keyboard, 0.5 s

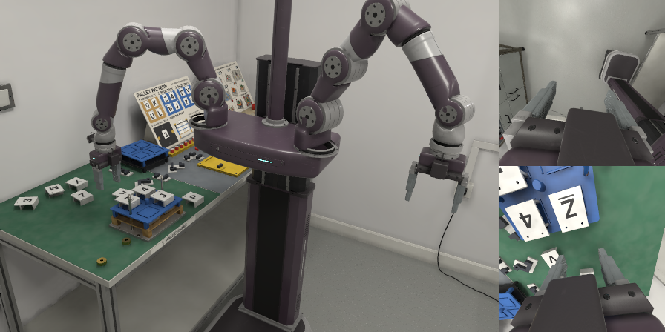R -451 685 1273, -3 100 2, -53 0 -85, 62. L 457 494 883, 0 100 0, -88 0 48, 94. Base. Camera 817, 2 43 90, 100 -4 0

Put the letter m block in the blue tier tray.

R> a100 f13 w56 i5 e10 j7
